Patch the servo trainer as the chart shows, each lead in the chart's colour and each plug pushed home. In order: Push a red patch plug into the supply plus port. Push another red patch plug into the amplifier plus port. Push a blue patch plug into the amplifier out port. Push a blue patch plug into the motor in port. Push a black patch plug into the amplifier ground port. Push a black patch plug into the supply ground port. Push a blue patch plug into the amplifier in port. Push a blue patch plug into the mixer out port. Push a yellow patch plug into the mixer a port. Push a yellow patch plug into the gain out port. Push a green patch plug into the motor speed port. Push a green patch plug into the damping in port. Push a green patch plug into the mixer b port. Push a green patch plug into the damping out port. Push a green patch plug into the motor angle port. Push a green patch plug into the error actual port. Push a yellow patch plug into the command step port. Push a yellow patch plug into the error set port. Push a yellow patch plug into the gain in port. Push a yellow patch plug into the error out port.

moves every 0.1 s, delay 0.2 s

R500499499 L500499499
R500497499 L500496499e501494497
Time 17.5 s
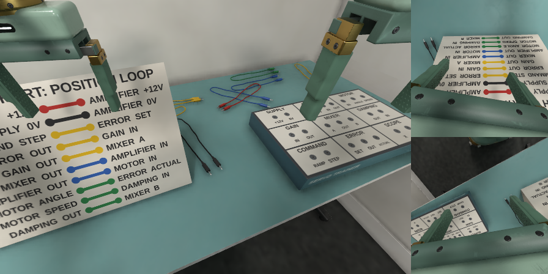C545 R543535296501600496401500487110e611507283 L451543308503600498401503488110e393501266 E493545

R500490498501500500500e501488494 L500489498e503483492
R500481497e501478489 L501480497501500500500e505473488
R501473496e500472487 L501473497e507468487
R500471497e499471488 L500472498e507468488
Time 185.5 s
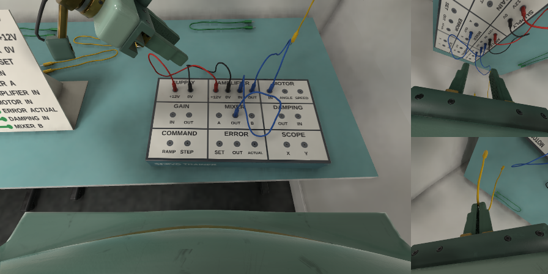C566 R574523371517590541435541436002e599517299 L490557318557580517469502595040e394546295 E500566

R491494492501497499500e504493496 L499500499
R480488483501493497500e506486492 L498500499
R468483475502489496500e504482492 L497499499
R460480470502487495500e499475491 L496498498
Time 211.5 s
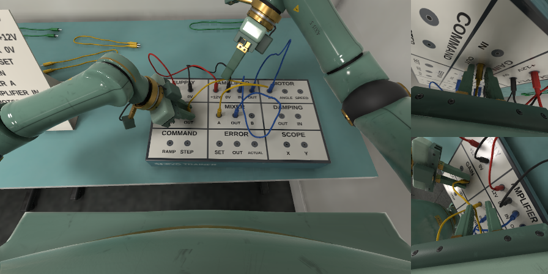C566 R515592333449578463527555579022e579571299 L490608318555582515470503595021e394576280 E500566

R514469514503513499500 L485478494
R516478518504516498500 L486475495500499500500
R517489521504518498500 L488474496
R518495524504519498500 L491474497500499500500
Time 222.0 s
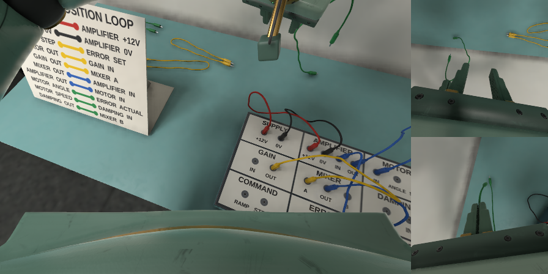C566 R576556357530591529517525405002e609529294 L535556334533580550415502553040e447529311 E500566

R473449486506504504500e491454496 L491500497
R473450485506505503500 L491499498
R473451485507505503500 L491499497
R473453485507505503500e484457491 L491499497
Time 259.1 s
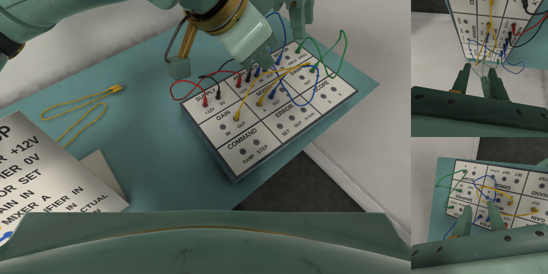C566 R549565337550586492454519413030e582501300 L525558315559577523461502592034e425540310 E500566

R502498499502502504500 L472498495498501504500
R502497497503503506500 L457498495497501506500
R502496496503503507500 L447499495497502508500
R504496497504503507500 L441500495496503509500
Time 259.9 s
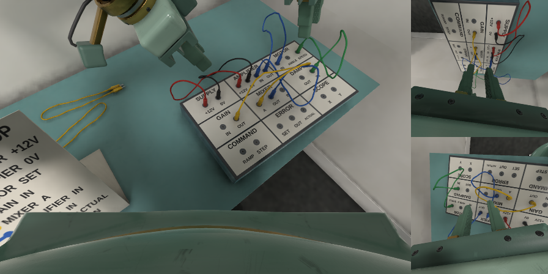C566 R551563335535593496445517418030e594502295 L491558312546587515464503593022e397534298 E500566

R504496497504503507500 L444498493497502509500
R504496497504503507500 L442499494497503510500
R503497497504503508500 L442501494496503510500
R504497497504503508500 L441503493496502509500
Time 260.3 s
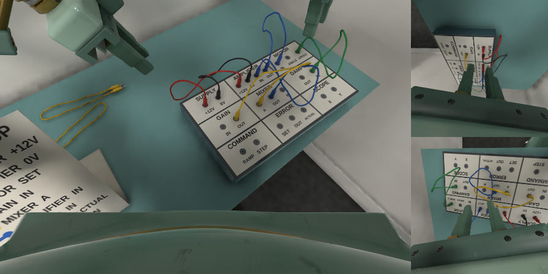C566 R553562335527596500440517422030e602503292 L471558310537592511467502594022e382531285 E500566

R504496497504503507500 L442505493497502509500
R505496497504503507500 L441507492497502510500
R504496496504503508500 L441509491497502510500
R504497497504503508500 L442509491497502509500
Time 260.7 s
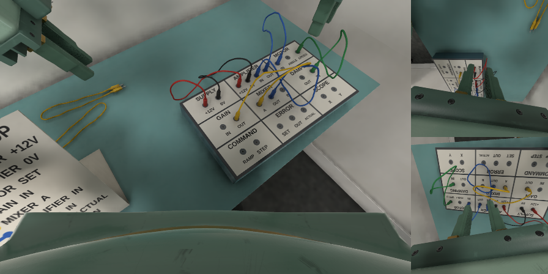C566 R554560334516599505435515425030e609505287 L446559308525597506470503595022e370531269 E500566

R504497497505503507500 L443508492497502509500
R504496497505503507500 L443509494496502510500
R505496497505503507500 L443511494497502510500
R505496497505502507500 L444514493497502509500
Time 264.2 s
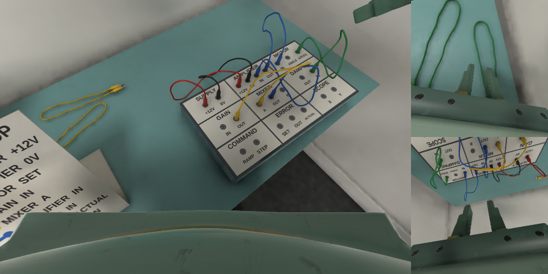C566 R563549329468581549418502443030e636525253 L324609297459591490484503599022e362534233 E500566

L482528499
L487526499501500501500
L493522499
L497515499
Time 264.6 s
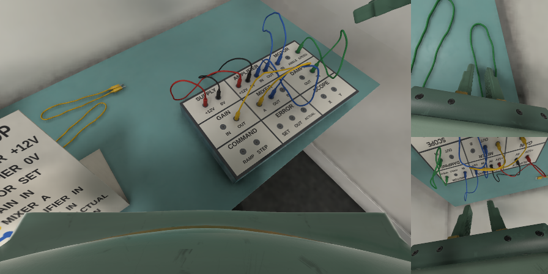C566 R563549329468581549418502443030e636525253 L317620296459591490483503599022e362537239 E500566

L500510499
L500505499
hold
hold
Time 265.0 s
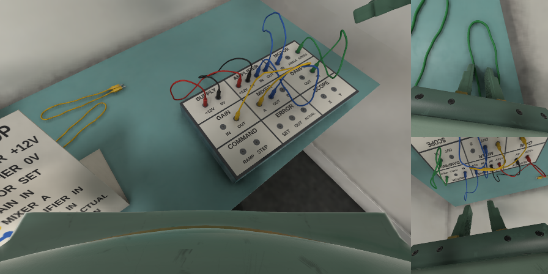C566 R563549329468581549418502443030e636525253 L316625296458590491483502599021e362539241 E500566

hold
L500502500500500499479
hold
hold
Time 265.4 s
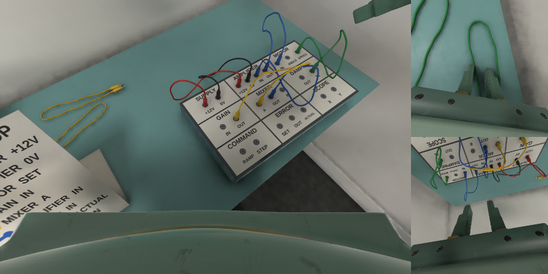C566 R563549329468581549418502443030e636525253 L316625296459590490483503599002e362539241 E500566

hold
hold
hold
R499500499500499500510 L505489500501501500500
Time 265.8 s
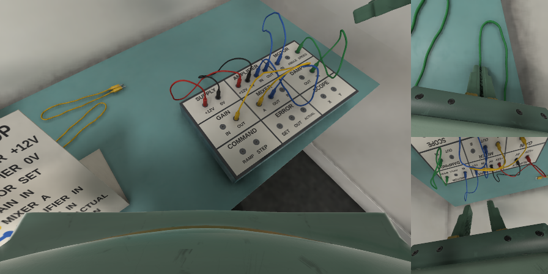C566 R563549329468581549418502443030e636525253 L316625296459591491483503599002e362539242 E500566

R499500498500497500500 L510475501501503501500
R499500495500496500500 L515460501501505501500
R499501493500496500500 L519452502501506500500
R498502494500496500500 L524450501501508500500e500491472
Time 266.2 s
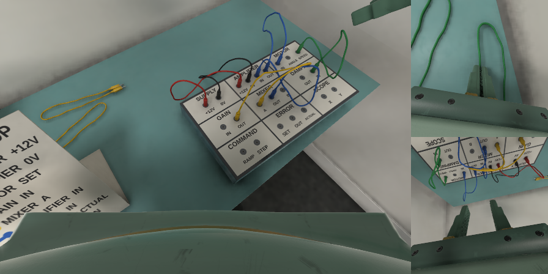C566 R563549327466581547420502440040e636525252 L321613297457590494489501599002e362535235 E500566

R498502494500496500500 L528450501502509500500
R499502494500496500500 L531452502502510500500
R500502495500496500500 L532455502502511500500
R499502495500496500500 L536457503502512500500
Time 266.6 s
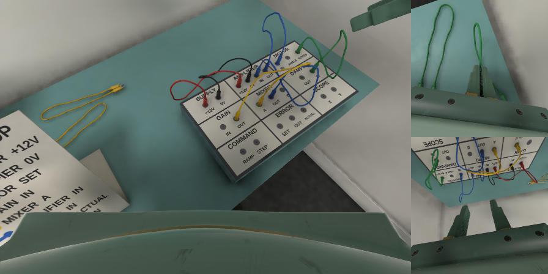C566 R562550325463581545424502435040e637526251 L333593298456590503502498600002e362532224 E500566

R499502494500496500500 L539457502502512499500
R499501493500496500500 L540458503502513499500e502499490
R498501494500496500500 L540459504503514499500e501502493
R498502494500496500500 L542461504503514500500
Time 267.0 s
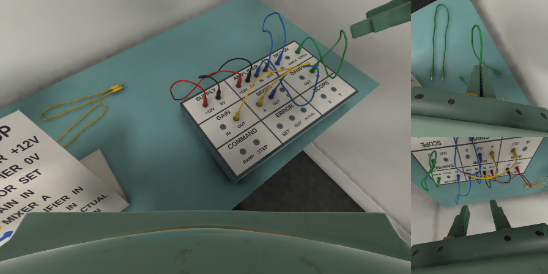C566 R562551323461581543427502431040e637527249 L347578299458590513518494598002e363530217 E500566

R498502493500496500500 L544463503503514499500
R499502493500496500500 L544464504503515499500
R499502494500495500500 L543464505503515499500
R500502494500495500500 L544466505502515499500
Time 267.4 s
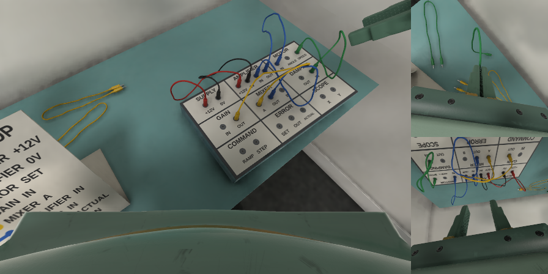C566 R561552320459581541431502427040e637528248 L365562300462589526538489592002e363530217 E500566

R500502493500496500500 L546469504502515498500
R499501494500496500500 L548470503503516498500e497502524
R498500494500496500500 L549469502503516498500
R498501494500496500500 L550468502503516498500
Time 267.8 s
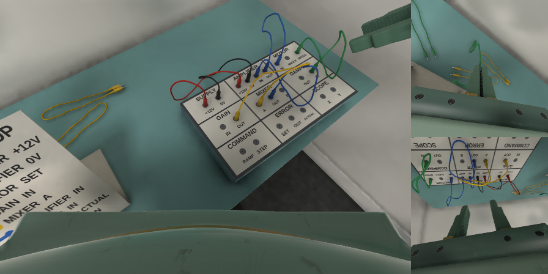C566 R561553318456581538436502423040e638529246 L384549302470588537556485581002e362529224 E500566

R499502494500496500500 L552468502503516498500
R499502494500496500500 L552470502503516497500
R499502494500496500500e500502498 L551472503502516497500e508490552
R499502495500496500500e501502498 L549472504502515498500e511478540
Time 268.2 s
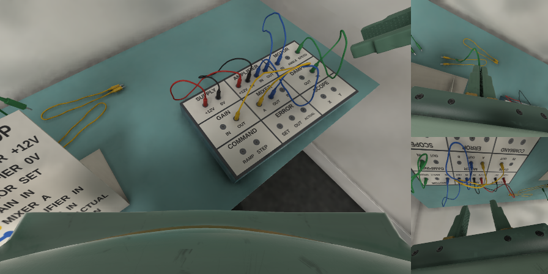C566 R560554315454581536441502419040e638529245 L405536302482587546573480566002e362529243 E500566

R500502494500496500500e501502498 L547470503503514498500e513469531
R499501494500496501500e501500497 L548472501502515497500e515469526
R498501494500496501500 L550473500502516497500e516467523
R498501494500496500500 L553472499502516497500e519465523
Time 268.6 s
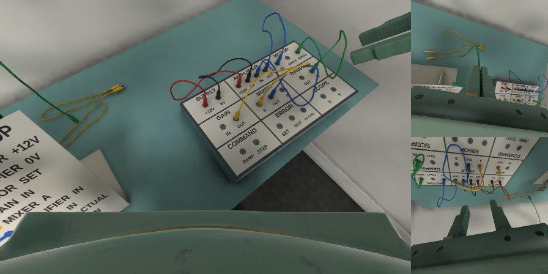C566 R560554312451581533446502416040e638530243 L427523303496586552585476546002e368518258 E500566

R499501493500496500500 L555471499503516497500e523467526
R500500493500496500500 L555472500502516496500
R500501493500496500500 L555475502502516496500
R499501494500496500500 L556477502502515496500
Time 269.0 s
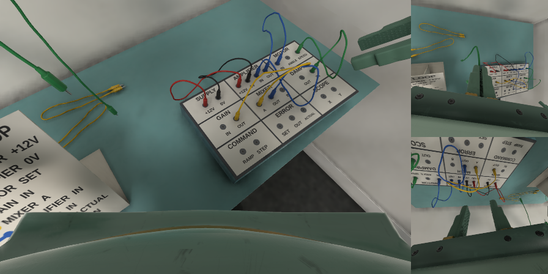C566 R559555310450581530451502413040e638530242 L446513303509584553592472529002e377504269 E500566

R499501494500496500500 L557479501502515496500
R498501493500496500500 L557479500502515496500
R498502493500495500500 L556480499502515496500
R497502494499495500500 L556481499501515496500
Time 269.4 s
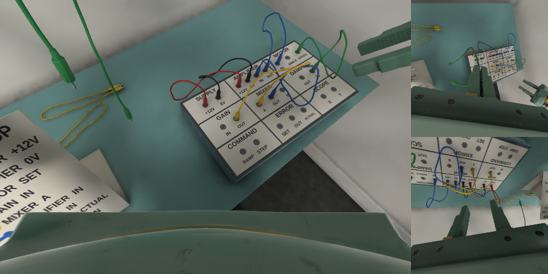C566 R559555307448581527456502410040e639531241 L470504303524582552594467508002e392496282 E500566

R498501495500496500500 L557482499501515496500
R498501496500496500500 L557484498501514497500
R497501496500496500500 L556484496501514496500e547498522
R496501496500496500500 L557485497501514496500e550500520
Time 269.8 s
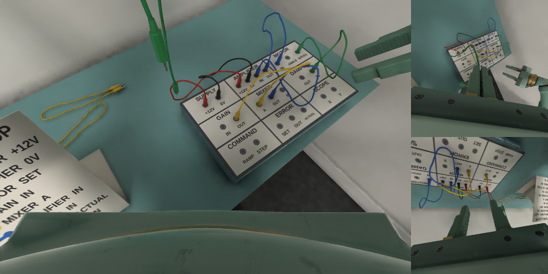C566 R558556305447581524462502408040e639531240 L493497303537581546592464489002e410491291 E500566

R496502495500496500500 L558488499501513496500e551504518
R496502496500496500500 L559490500501513496500
R495501497500496500500 L559489501500513496500
R494500499500496500500 L555490501500512496500
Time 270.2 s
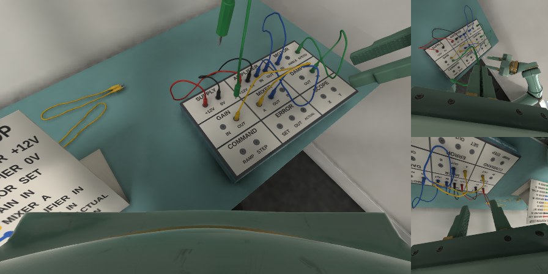C566 R556557303445581520468502405040e638531241 L519491302550578537586460469002e431491298 E500566

R494500500500496500500 L550492499500510497500
R494500500500497500500 L541494498501509497500
R494500500500498500500 L533494499501507497500
R496499500 L521496500
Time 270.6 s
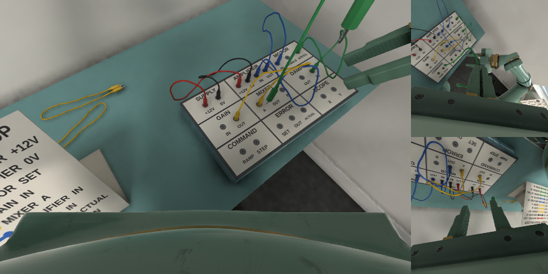C566 R554558303445581517473502404040e638530244 L538488302557576529580457458002e450493299 E500566

R498499500500499500500 L509498500500501499500
hold
hold
L500500500
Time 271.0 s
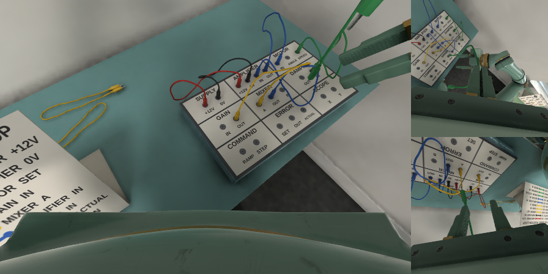C566 R553557303444581516474501403040e638530246 L542487302559576528578456456002e455494299 E500566

hold
hold
hold
hold
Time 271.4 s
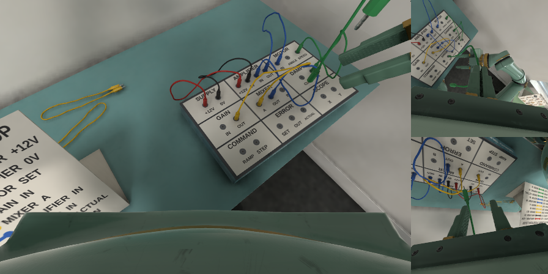C566 R553557303444581516474501403040e638530245 L542488302559576528578456456002e455494299 E500566

hold
hold
hold
hold
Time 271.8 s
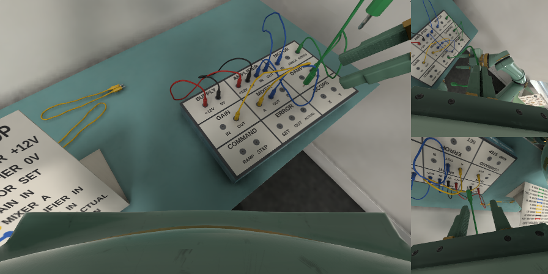C566 R553557303444581516474501403040e638530245 L542488302559576528578456456002e455494299 E500566

hold
hold
hold
hold
